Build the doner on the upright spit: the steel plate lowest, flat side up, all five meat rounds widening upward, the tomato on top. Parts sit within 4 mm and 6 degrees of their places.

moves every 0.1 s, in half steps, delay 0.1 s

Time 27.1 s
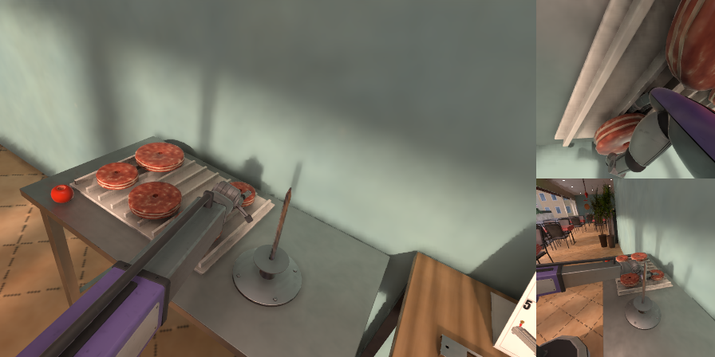C534 R509670458550523583443581512066t514506622i522582623m504593623r491532578l482532570e491630391

Ri497502499m502500500
R500500500498498491500t501504500i503501501m502497501
R498492504493496480500t501506500i504501501m502494501
R496486505490492470500t501505500m502495500
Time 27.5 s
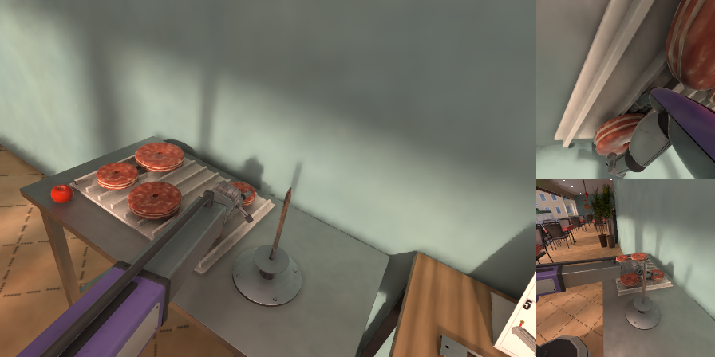C534 R509670458550523583444582511063t514508622i521582623m504590623r491532578l482532570e490629392

R495482506487490465500t501503500i502505500m502496500
R494482505487490465500t500502500m501499500
R491482504488490467500t500502500i500503500m500500499
R492484503488490467500t500502500i499502500
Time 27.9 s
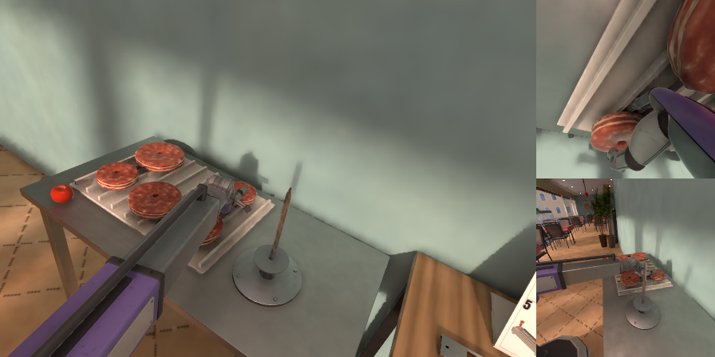C534 R508667460549520585462593500060t515513622i524588623m507587623r491532578l482532570e484626395

R490486503486488468500t500502500i499502500
R490486503486488468500t500502500i500502500
R490486503488488467500
R491488502490492473500
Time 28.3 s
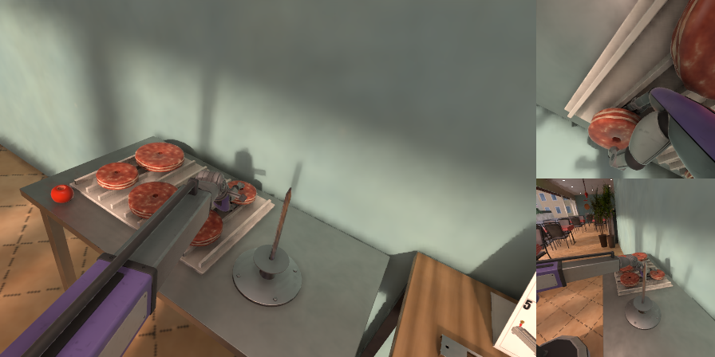C534 R506665461546517587483598490060t515515622i524591622m506587622r491532578l482532570e479625397

R496492501495496484500
hold
Ri499497500m500497500
Rt501512498i499491501m500491500r500499496l501500498
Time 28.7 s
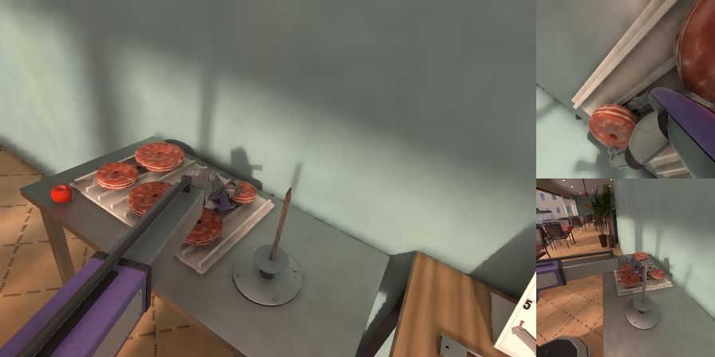C534 R505664461545515588493599486059t515515622i524592622m506587622r491532578l482532570e477626398

Rt502526493i499484501m500484498l501499496
Rt503534488i499480501m500480496r500499496
Rt502523491r500499496l502499496
Rt502517493i499486499m499484496r500499496l502500496
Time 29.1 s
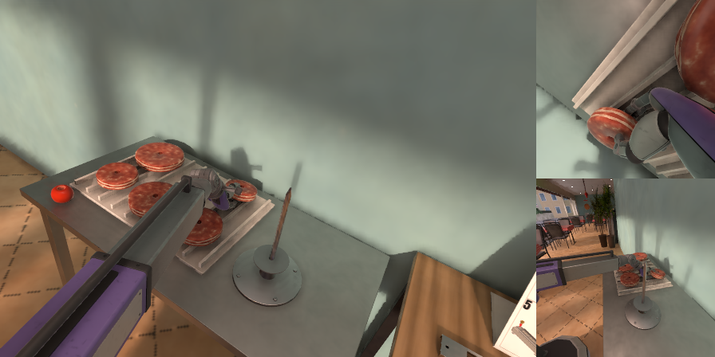C534 R505664461545515588493599486028t516535618i523579624m506578622r492531575l483531566e477626398

Rr500499496l501500496
Rt502518491i499487498r500499496l501499496
Rt503523489i499484497m500481495r500499496l500499496
Rt503524488i499483496m500480494r500499496
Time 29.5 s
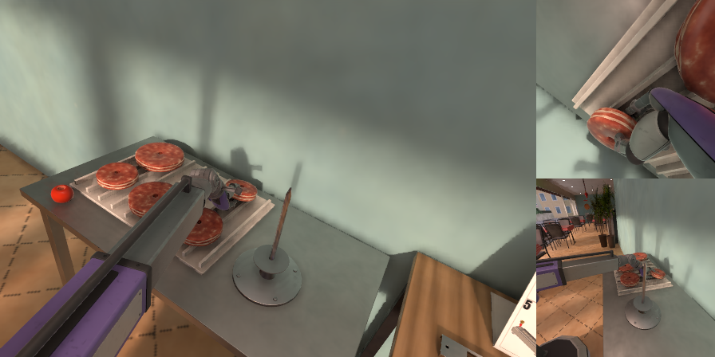C534 R505664461545515588493599486027t516535618i523577624m506576622r492529570l484530561e477626398

Rt503528486i499478495m500475492r500499496l500500498
Rt503529486r500500496l500501498
hold
Rt503530484i498480496r500500497
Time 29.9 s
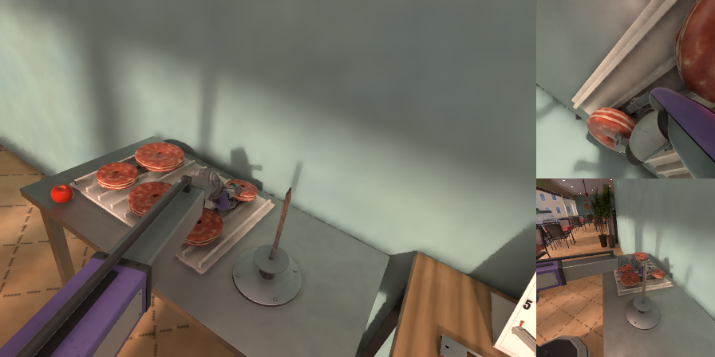C534 R505664461545515588493599487026t517534619i524575623m508575623r492529566l483531557e477626398

hold
hold
R500494497511500494500
R500486497522500489500
R498472497526502485500
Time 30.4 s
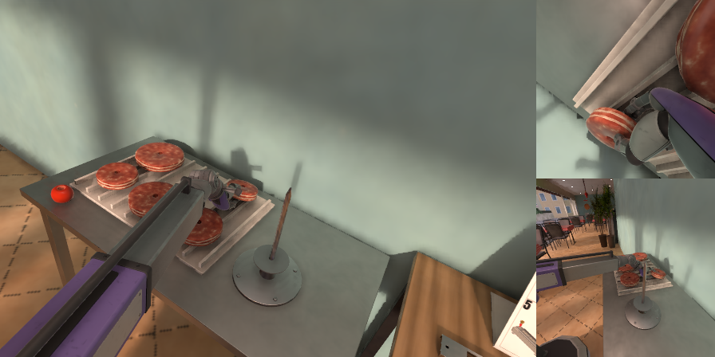C534 R506663461546509588496600492027t517533620i524575623m508575623r492528565l483531556e476627396

R496456495523504488500t504532483i498481496m498477492r500501498
R498434497516506491500
R498420497509508496500
R499412498505510496500
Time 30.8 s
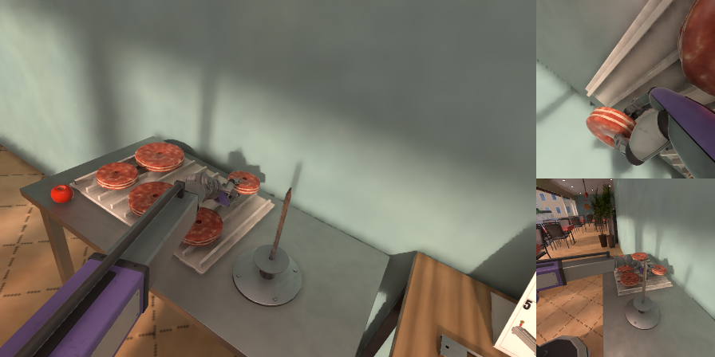C534 R505653461549497587502600503026t517533620i524575623m507575623r492529564l483531556e473624393

R499416498503512498500
R499442498
hold
R500492497
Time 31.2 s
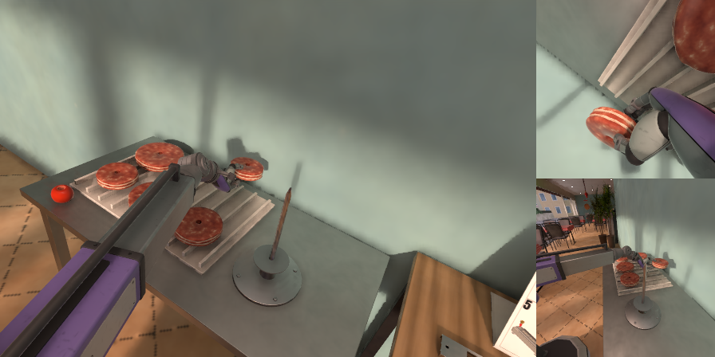C534 R505642461553496584503600504026t517533620i524575623m507574623r492529564l483531556e471615395

hold
hold
R509470466503510498500
R517444432503520498500
R522420406504526495500
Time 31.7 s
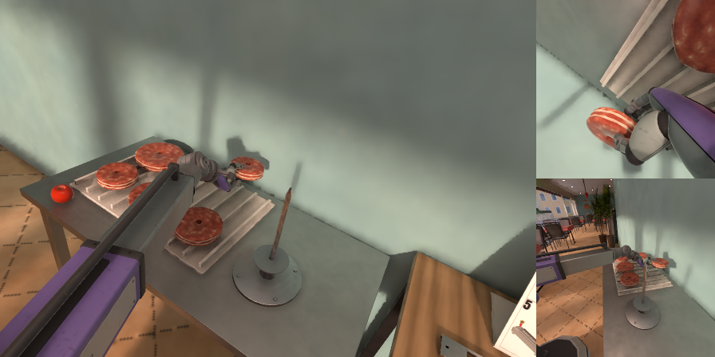C534 R507638456558494582504600504026t517533620i524575623m507574623r492529564l483531556e470612391

R521416404504526495500
R524412408504526495500
R524410408502526496500t504532482
R524410408502524496500
